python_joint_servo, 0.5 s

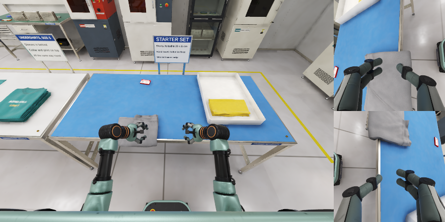R joints -3 -6 110 21 -80 -7, 500 -108 137, 45 44 -78, 87 0 50, 30, tips 0 -24 145, 12 23 146, -12 23 146. L joints -2 0 110 27 -79 -6, 501 132 138, 44 -45 -78, -87 0 -50, 30, tips 0 24 146, 12 -23 147, -12 -23 147. Torso joints 824. Base. Head 0 50. Camera 129 2 781, 64 0 -77, 0 -100 0
right.servo_j([-0.049, -0.107, 1.926, 0.370, -1.393, -0.126])
right.gripper.move(0.030)
right.move_thumb(0.000, -0.024, 0.145)
right.move_index(0.012, 0.023, 0.146)
right.move_middle(-0.012, 0.023, 0.146)
left.servo_j([-0.042, -0.007, 1.924, 0.466, -1.386, -0.103])
left.gripper.move(0.030)
left.move_thumb(0.000, 0.024, 0.146)
left.move_index(0.012, -0.023, 0.147)
left.move_middle(-0.012, -0.023, 0.147)
torso.move(0.824)
base.move(0.000, 0.000, 0.000)
head.move(0.001, 0.874)

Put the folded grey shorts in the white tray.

left.gripper.move(0.031)
left.move_thumb(0.000, 0.025, 0.145)
base.move(-0.052, 0.113, 0.003)
